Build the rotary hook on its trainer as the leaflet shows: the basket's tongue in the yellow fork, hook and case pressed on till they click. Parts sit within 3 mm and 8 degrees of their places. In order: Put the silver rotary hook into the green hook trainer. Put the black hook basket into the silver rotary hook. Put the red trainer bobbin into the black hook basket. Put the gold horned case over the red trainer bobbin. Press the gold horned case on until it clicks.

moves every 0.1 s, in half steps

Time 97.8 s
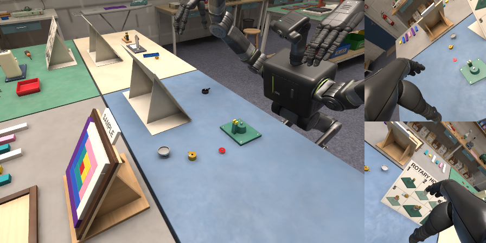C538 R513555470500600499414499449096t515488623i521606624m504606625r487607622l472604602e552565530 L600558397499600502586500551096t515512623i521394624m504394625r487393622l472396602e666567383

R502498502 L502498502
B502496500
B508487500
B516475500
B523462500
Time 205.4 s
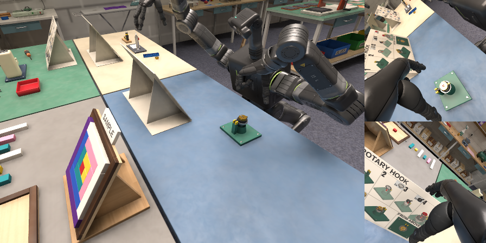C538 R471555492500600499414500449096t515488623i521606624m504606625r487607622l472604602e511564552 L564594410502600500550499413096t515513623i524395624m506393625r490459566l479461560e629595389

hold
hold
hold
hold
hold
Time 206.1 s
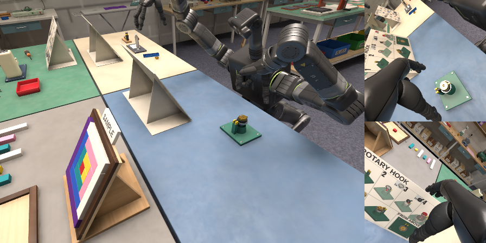C538 R471555492500600499414499449096t515488623i521606624m504606625r487607622l472604602e511564552 L563594410502600500550499413096t515513623i523395624m506393625r490459566l479461560e629595389

hold
hold
hold
hold
hold
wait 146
done
